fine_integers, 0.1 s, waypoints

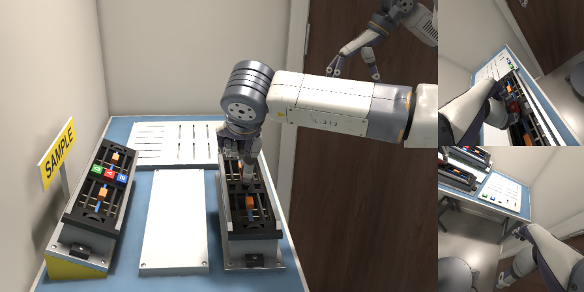R 333 44 138, -20 2 -98, 71 69 -13, 96, tips 15 -12 123, 21 106 124, 4 106 125, -13 107 122, -28 104 102. L 192 509 79, 0 0 -100, -86 51 0, 11, tips 15 -28 124, 15 -64 125, 6 -45 63, -10 -42 56, -22 -41 51. Base. Camera -352 943 470, 74 -51 -44, -56 -83 1
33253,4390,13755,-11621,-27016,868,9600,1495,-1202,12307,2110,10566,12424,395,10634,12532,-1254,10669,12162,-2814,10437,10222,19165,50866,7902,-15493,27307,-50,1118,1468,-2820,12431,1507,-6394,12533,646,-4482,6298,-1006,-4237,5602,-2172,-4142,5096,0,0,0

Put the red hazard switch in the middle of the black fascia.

33266,4404,13721,-11676,-26954,814,9600,1492,-1200,12307,2112,10562,12425,393,10631,12533,-1256,10666,12164,-2815,10434,10224,19192,50835,7942,-15587,27278,56,0,1579,-4221,12056,1732,-5012,12141,644,-4486,6292,-1056,-4193,5651,-2100,-4057,5160,-31,13,3
